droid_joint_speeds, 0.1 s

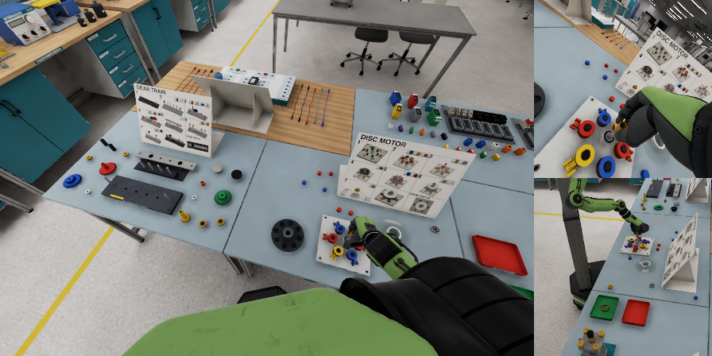R joints -36 40 114 -49 59, 299 -362 112, 0 0 -100, 89 -45 0, 9, tips 14 35 124, 24 59 125, 6 59 124, -10 43 56. Torso joints 897. Base. Head -10 56. Camera 120 -13 839, 55 -10 -83, -18 -98 0

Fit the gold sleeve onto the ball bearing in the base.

[0.05, -0.08, -0.08, 0.04, -0.12, 1.00, 0.000, 0.000, 0.000, 0.000, 0.000, 0.000, 0.000, 0.000, 0.000, 0.000, 0.000, 0.000, 0.000, 0.000, 0.000, 0.00, 0.00, 0.00]
